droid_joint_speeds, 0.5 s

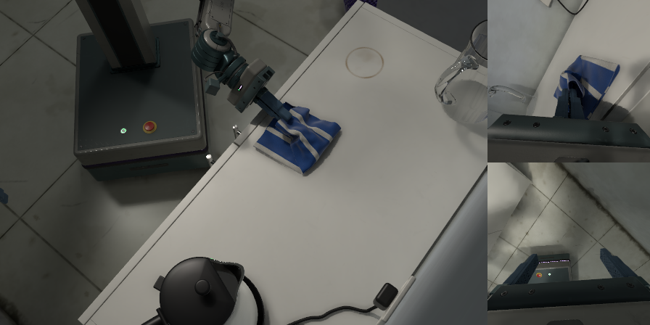R joints 24 0 88 0 -112 0, 600 -240 749, 0 0 -100, 0 -100 0, 110. L joints -7 19 114 -38 -60 -5, 540 465 837, 70 64 -31, 9 -52 -85, 2. Torso joints 710. Camera 1101 413 1839, -42 -4 -91, 10 99 -9

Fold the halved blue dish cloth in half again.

[0.00, 0.00, 0.00, 0.00, 0.00, 0.00, 0.00, 0.29, 0.48, 0.12, 1.04, -0.59, -0.40, 1.00, 0.000]
